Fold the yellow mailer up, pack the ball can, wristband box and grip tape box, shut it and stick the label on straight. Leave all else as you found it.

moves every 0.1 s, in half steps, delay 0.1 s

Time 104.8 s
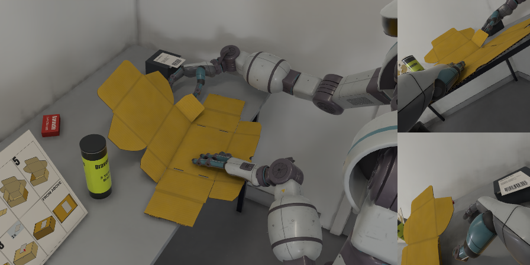C541 R492740587463538415409500540078t521509654i530610655m506606655e625715554 L533768494467593518583537458035t571372592i537323620m506311626e578753360

R476512472494500504500t500502500i500496500m500496500 Lt499499500
R480510467495500502500t500502500i500496500 Lt499500500
R485506465493500502500t500499500i500499500m500499500 Lt497499500
R488506462492500504500t500504499i500496499m500498499e507516486 Lt499500500
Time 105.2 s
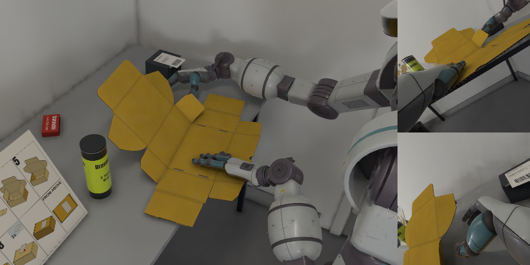C541 R487742581462533414408500540064t522516654i530601655m506600655e621717550 L533768494467593518583537458035t572372592i537323620m506311626e578753360

R493506472t500501500i500498500m500499500 Lt501500500
R498502489t500503500i500498500m500498500 Lt502501500
R501500498t500499500i501500500m500500501 Lm500503503
Ri501500500
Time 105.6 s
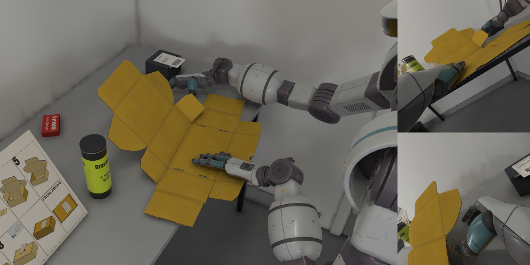C541 R485743575462530413408500540060t522518653i530598655m506598654e622720548 L533768494468593518583537458035t572372592i537323620m506311626e578753360

Rt500499500m500501500
R505500498 Lt499500500
R513500492i499500500 Lt499499500
R521498489 Lt498499500
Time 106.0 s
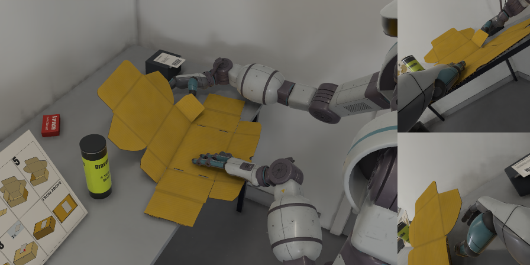C541 R486743575462530413408500540061t522517653i531598655m506598655e623720548 L533768494468593518583537458035t572372592i537323620m506311626e578753360

R523498489 Lt499499500
R523498489 Lt500500499
R523502489498500499500
R524500492
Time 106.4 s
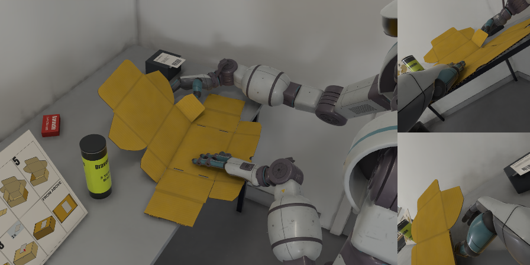C541 R491742573462530413408500540060t521518653i530598655m506599655e629722547 L533768495468593518583537458034t571371592i537323620m506311626e578753360

R526500492 Lt500500501m500502503
R526500492 Lt501500501
R524502492 Lt499500501
R525500490 Lt499500500
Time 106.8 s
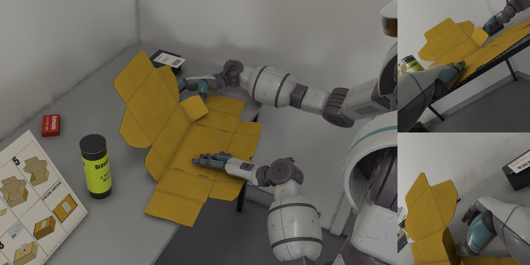C541 R496742571461530413409500541060t521518653i530598655m506599655e636723547 L533768494468593518583537458035t572372592i537323620m506310626e578753360

R525502490t500499500 Lt499500500m500502502
R525500490 Lm500501501
R524500487
R522500487 Lt499500500m501502502
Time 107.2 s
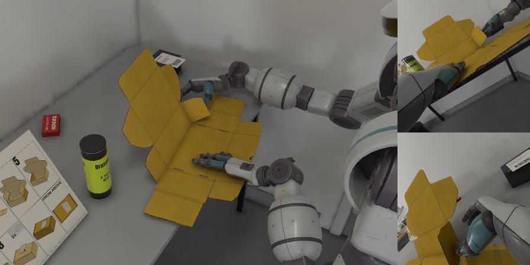C541 R501743569462530413409501540060t521518653i530598655m506599655e642725546 L533768494468593518583537458035t571372592i537323620m506310626e578753360

R519502483
R514500479 Lt498499500m501503503
R511502474t500498500 Lt501500500m500503503
R506500479 Lt501500500
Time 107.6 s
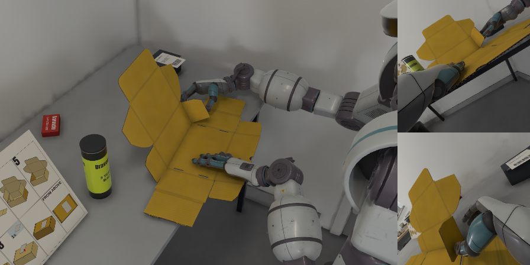C541 R505742565462530413409500540060t521518653i530598655m506599655e648726545 L533768494468593518583537458035t570372592i537323620m507310625e578753360

R502500488 Lt500500499
Lt500501500
Lt499500500
Lt499499500
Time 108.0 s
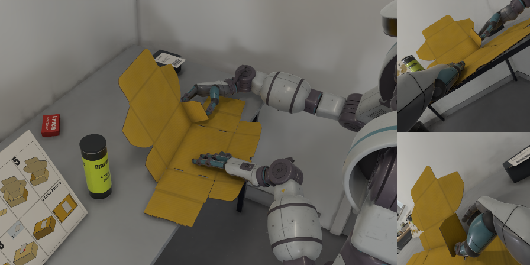C541 R506742563462529412408501540061t521517653i530598655m506599655e650727544 L533768494468593518583537458034t570371591i537323620m506310625e578753360

R497498501498500495500 Lt501500500
R493494502491500484500e497476526 L502506501t499499500
R489492502486498474500t501500500 L500508500t500501500
R488492504485498471500 L500508500t499500500
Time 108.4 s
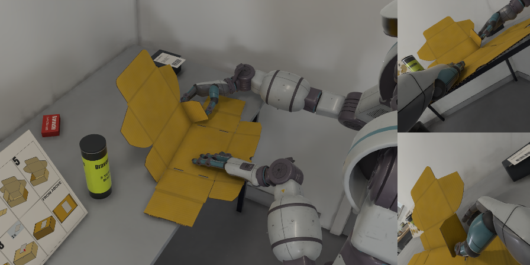C541 R506742563463529411409506540061t521517653i530598655m506599655e649725546 L533768495468593518583537458034t570371592i537323619m506310625e578753360

R489492502487498472500 L500508500t500501500
R489490502487498472500 L500510500t498499500m500503504
R489490502488498470500 L501512498
R488492504488498470500 L501512498t498499500m500504505
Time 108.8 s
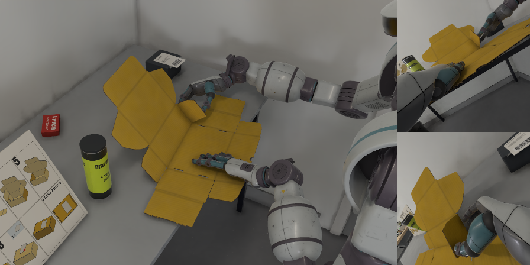C541 R504740563471525408412530536061t521517653i530598655m506599655e645718553 L533769495467593519583538458035t569371592i537322619m506309624e578753360

R489494496491500478500 L500512500t496499500m500505506
R491498484495500490500t501501500 L500514500
R492498474 L500514500t497499500m501506507
R494498470501500503500 L500516500i501502503m501507508
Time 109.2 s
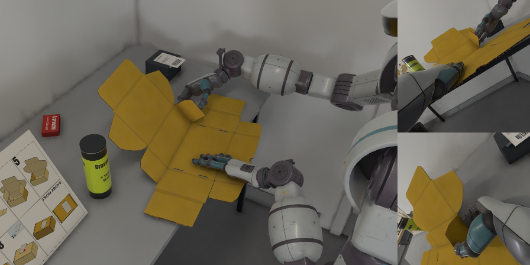C541 R502738562475523406417546533062t522517653i530599655m506599655e642713557 L533770495466592519582539459035t565370592i537321618m506308623e579753359

R497502467504498508500 L500516500
R504506465506498513500i500498500 L500518500i502503504m504508509
R508508467507498515500i500497500 L500518500i502503503
R510506465506498517500i500496500 L502520501i502503503m506509510
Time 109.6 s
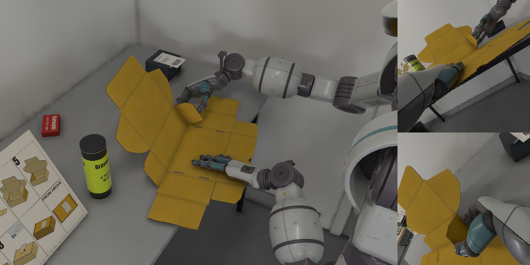C541 R501738557473524407415540535062t522518653i530601655m506599655e645716555 L533770494465592520583540460035t565370592i537321617m503308622e580753359

R506506470503498514500 Li502503504m506510511
R503506480i500495500 Li502505506m507511512
R498506487499496502500 Lm507512513
Rt500501500i499495500m500498499 Li502506506m508512513
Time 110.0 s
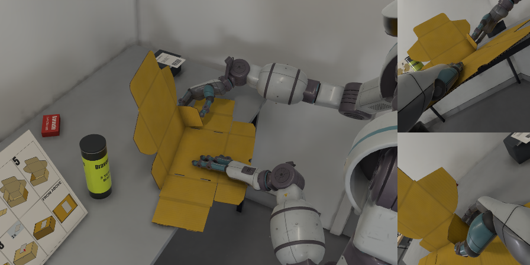C541 R503738553470525408412531537062t522518653i530600654m506600655e649719552 L533771494464591521582541461035t565370592i537320617m503308622e580753358

Lt501500500m507512513
R497506490t500504500m500499500 Li502506506m507513514
R495508490499496502500t500505500i500495500 Li502506507m507513514
R491508490501496504500m500501500 Lt501501500i502506507m507514514
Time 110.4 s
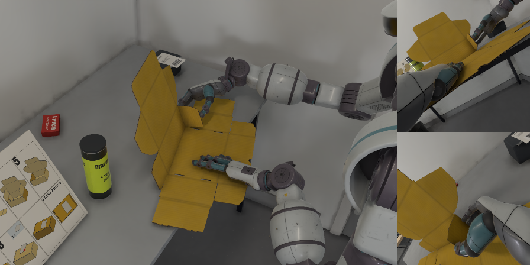C541 R503738554470525408412530537061t522518653i530599654m506599654e649719551 L533771494464591521582542461035t566370592i538322618m505308623e580753358

R491508490502496505500t500504500i500495500m500501500 Lt501501500m507514514
R491508490502496505500t500499500 Li502506507m507514515
R490508492502498505500 L501520503t499500500i501506507m507514514
R490508492502498505500i500496500 Lt498499500m507514515
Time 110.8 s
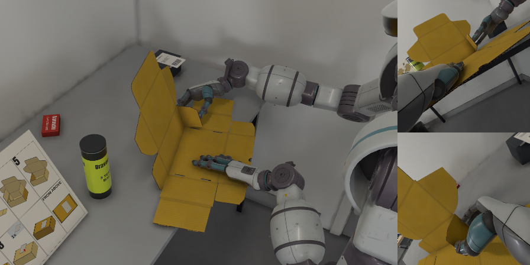C541 R502739553470525408411527537057t522520653i530597654m506599654e647721550 L533770494464591521582542462035t567371592i538322619m506309624e580753358

R490508492502496507500i500496501 Lm507515515
R490510492502496507500 Lt498499500
R490510492502498505500i500496500 Lm507514514
R493510491502498505500i500495500 Li501506506
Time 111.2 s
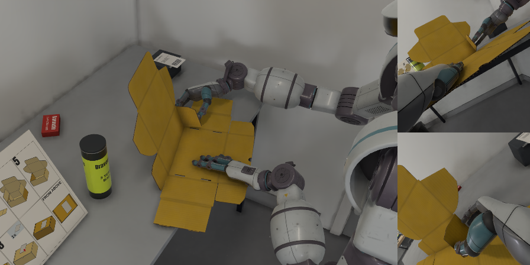C541 R500740554469525408410522537057t522519653i530594655m506599654e646722548 L533770494463591521582542462034t565370592i538323619m506310625e580753358

R493508491502498505500i500495500 Lm508514514
R493508491502498505500
Ri500495500
R497506490500496500500i500495500 Lm508514513
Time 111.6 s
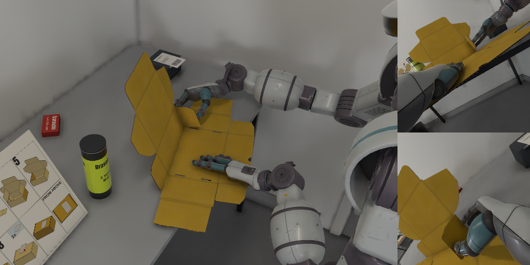C541 R499741554467526409409518538055t522519653i530591655m506599654e645724547 L533770494463591521582542462033t565370592i538323619m506310625e580753358

Lt500500501i500506506
Ri500495500 Lm507515514
Ri500494500 Lt501500500
R498504493t500498500i500511500 Lt503501499
